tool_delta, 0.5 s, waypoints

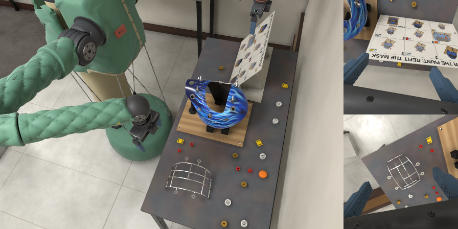R -177 966 508, 5 100 3, 52 -5 85, 110. L 289 903 1019, 0 100 0, 43 0 90, 110. Base. Camera 2044, -8 85 53, 100 10 0

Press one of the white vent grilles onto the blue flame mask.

R452422545484498519500 L500500500 B500500500
